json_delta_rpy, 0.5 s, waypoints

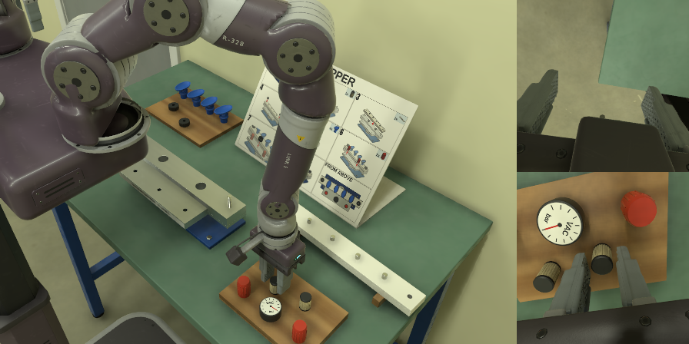R 226 -394 52, 0 0 -100, -1 100 0, 31. L 240 498 293, 0 0 -100, 0 -100 0, 94. Base. Camera -219 -786 838, 54 53 -65, 70 -71 0

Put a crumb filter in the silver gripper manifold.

{"right": {"position": {"x": -0.1, "y": -0.5, "z": -0.3}, "grip": 0.20}, "left": {"position": {"x": 0.1, "y": -0.1, "z": 0.0}}, "base": {"forward": 0.1, "left": 0.0, "turn_left": 0.0}}
